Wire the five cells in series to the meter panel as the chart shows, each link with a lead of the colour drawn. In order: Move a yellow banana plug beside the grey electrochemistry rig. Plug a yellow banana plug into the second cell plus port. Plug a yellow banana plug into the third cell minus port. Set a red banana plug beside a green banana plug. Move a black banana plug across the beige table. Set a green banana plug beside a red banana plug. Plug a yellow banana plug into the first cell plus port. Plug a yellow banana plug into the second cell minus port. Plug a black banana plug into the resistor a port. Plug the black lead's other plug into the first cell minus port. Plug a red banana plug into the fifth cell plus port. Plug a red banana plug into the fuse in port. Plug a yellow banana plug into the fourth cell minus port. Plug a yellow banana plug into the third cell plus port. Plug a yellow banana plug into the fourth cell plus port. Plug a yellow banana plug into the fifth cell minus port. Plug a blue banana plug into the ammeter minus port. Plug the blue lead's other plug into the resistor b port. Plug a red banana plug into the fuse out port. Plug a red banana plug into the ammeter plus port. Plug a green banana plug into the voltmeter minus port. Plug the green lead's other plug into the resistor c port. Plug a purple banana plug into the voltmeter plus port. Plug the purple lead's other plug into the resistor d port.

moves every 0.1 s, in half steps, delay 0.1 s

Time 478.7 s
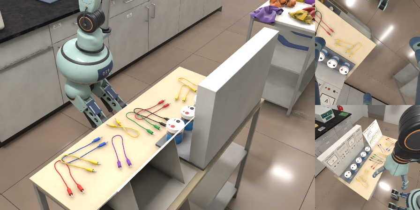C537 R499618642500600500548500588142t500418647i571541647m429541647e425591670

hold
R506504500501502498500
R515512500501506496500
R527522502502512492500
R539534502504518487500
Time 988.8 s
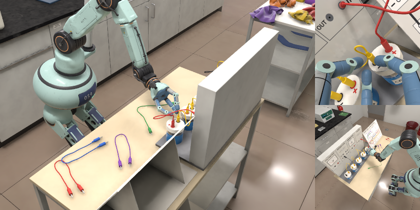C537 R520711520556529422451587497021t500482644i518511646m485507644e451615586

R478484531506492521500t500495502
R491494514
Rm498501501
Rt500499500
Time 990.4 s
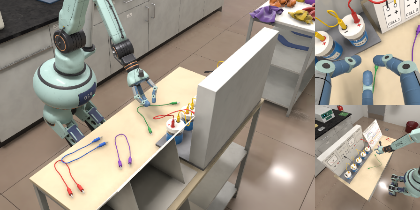C537 R492710526543574449412546493024t500480647i517510647m483510647e424596597

R472502487510490516500
R475504486507494512500
R477504487508494509500
R482504490508494507500
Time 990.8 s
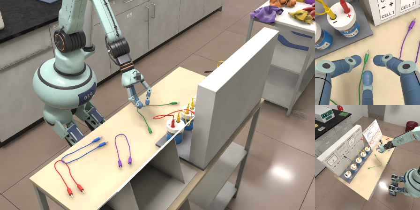C537 R486710524539581457408538490024t500480647i517510647m483510647e422596596

R483504488506492506500
R470506480512488508500
R456510472519482512500
R448514465523480513500
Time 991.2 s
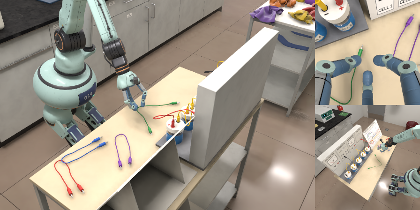C537 R480712520537587468407533484024t500480647i517510647m483510647e422597593

R449518463524478511500
R449518461524478505500
R450518459525478501500
R454520461525478499500
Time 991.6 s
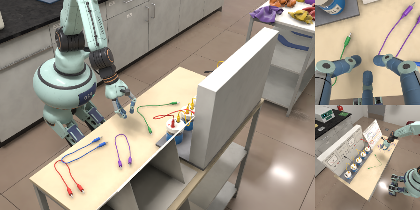C537 R468715513536593491409533475024t500480647i517510647m483510647e422601581

R455522463524476497500
R458522466521476492500
R461520469521476487500
R465522472522476484500
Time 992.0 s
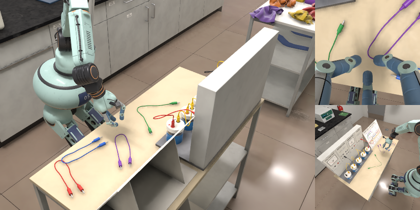C537 R459720506541590513417543465024t500480647i517510647m483510647e420609565

R468524474520478483500
R470526474516478482500
R472526477515478479500
R475528480515478477500
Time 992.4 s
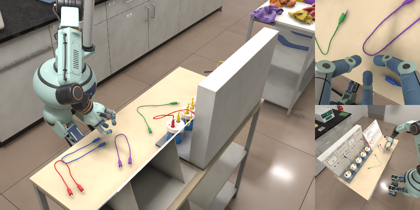C537 R453725501549581532430559459024t500480647i517510647m483510647e417621550

R479528481513480477500
R477528478511482478500
R475530478508486481500
R477530478505494489500
